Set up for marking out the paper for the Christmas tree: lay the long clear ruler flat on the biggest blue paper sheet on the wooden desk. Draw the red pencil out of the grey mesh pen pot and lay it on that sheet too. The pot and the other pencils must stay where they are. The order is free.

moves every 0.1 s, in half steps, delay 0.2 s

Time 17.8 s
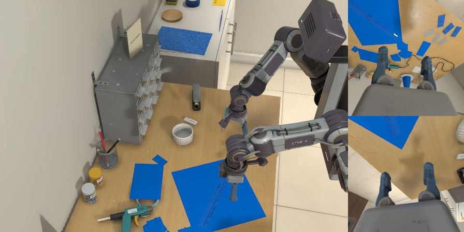C545 R554811541501600502412500547072e600724569 L540776446500600501496501400072e607716451

hold
hold
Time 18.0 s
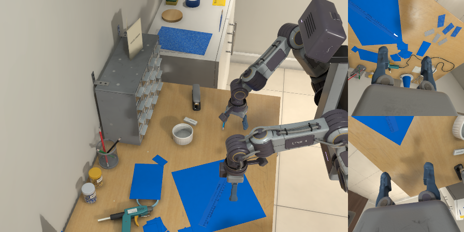C545 R555807544501600502412500547072e602722570 L540776445500600501496501400072e607716451

hold
B501501497
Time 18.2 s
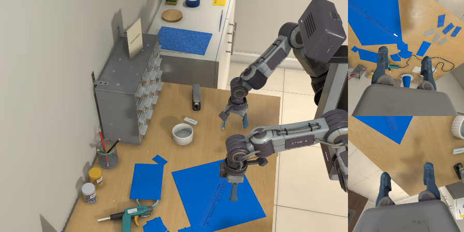C545 R555807544501600502412500547072e602722570 L540776445500600501496501400072e607716451

B505505490
B510511479
B515517467
